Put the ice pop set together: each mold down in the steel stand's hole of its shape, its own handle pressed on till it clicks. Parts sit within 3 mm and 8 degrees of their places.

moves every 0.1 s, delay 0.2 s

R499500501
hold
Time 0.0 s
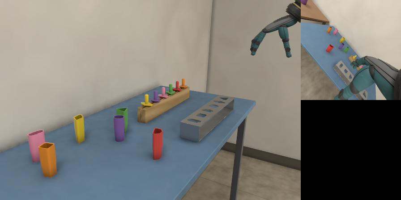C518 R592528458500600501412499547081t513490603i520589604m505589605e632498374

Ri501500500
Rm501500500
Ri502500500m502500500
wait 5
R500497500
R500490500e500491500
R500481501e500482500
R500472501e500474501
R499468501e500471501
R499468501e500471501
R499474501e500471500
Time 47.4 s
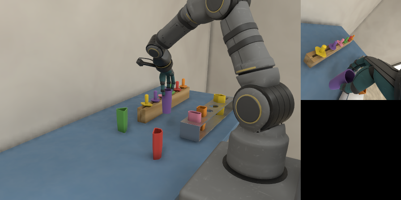C518 R519573508501600500551500586037t513514605i520563605m506563605e547492424

R566492533500506500500
R565493534500506500500
R564493534501506500500
R563496534501505499500
R563498532501505499500e519511522
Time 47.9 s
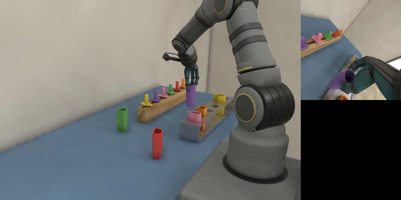C518 R547570522501600499559500581037t513514605i520563605m506563605e553493429

R557504528500505500500e518513522
R544513521500504500500
R528516514500503500500
hold
hold
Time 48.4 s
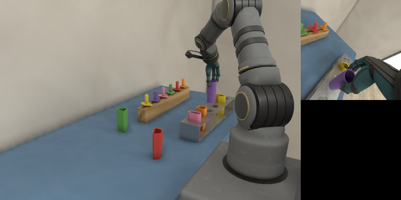C518 R568570532501600499564500577037t513514605i520563605m506563605e559497436

hold
hold
hold
hold
hold
hold
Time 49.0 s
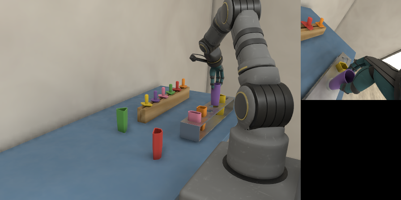C518 R571574534502600499565499576037t513514605i520563605m506563605e559499439

R498500500
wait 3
R500499500
hold
R500500500501500501500
R500503500501500502500
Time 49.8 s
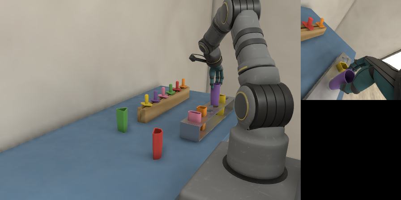C518 R571574534502600499565499576037t513514605i520563605m506563605e559499439

R500507501501500503500
R500511501
R500517501
R500523500
R499527500
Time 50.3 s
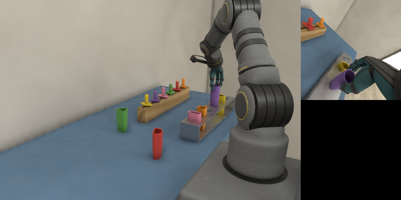C518 R571577534499600500565500576037t513514605i520563605m506563605e560499439

R499530500
R499527501501500500500
R500524500
R500518500
R499513500
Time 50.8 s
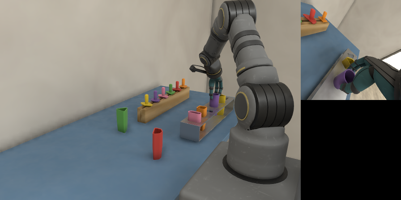C518 R571587534499600501565500576037t513514605i520563605m506563605e558503443

R499508500t500501500m500499500
Rt501500500m500499500
Rt500499500i500501500m500501500
Rt500498500i500502500m500502500
Rt500497500i500503500m500503500
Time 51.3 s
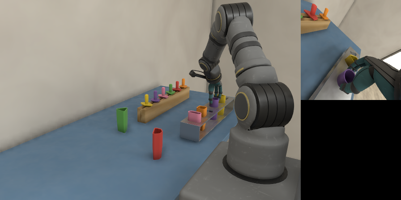C518 R571591534499600501565500576038t513513605i520563605m506564605e557504444

Rt500497500i500504500m500504500
Rt500494500i500507500m500506500
Rt500496500i500505500
hold
hold
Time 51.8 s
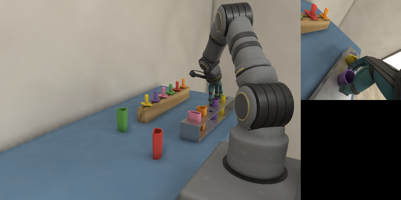C518 R571591534499600501565500576048t513509605i520569605m506569605e557504444

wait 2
R500485500t499500500
R499471501
R500458501
R500455500
R500466500
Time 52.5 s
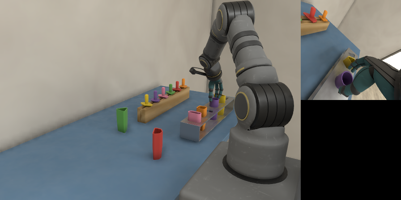C518 R571586534499600501565500576051t513507605i520571605m506571605e557503443

R499480500
hold
hold
hold
hold
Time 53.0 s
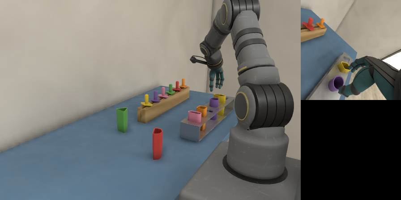C518 R571576534499600501565500576051t512507605i520571605m506571605e559499439

B500498500
B500491500
B500481500
B500470500
B500460499
B500451499
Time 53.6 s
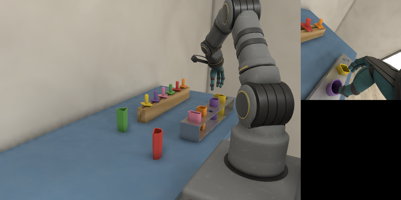C518 R573576538499600501565500576051t512507605i520571605m506571605e561499442

B500444499
B500437500
B500432499
B500428499
B500427499
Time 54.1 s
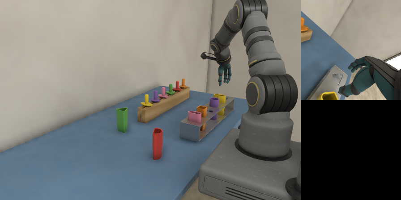C518 R590576565499600501565500576051t512507605i520571605m506571605e578499469

B500426500
B500428499
B499430499
B499435499
B500441500
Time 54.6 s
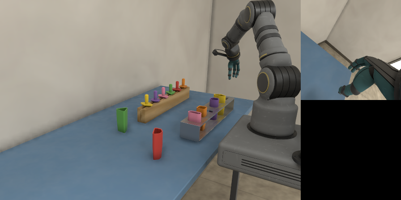C518 R608576593499600501565500576051t512507605i520571605m506571605e594499495

B500448499
B500456499
B500466500
B500477500
B500487500
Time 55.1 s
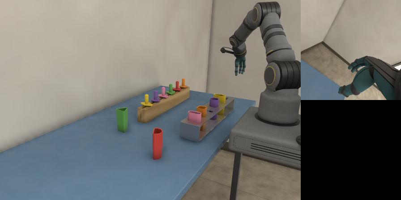C518 R623576616499600501566500576051t512507605i520571605m506571605e609499519

hold
hold
hold
hold
hold
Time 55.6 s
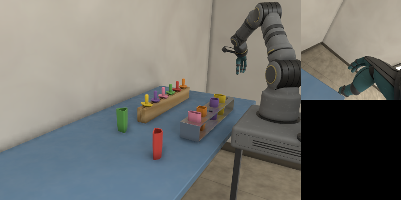C518 R625576620499600501565500576051t512507605i520571605m506571605e613499524

B496500500
B487499501
B478498503
B477498503
hold
hold
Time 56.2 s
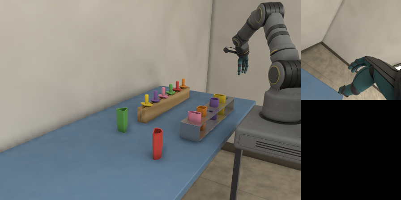C518 R629576617499600501565500576051t512507605i520571605m506571605e618499521

hold
hold
hold
hold
hold
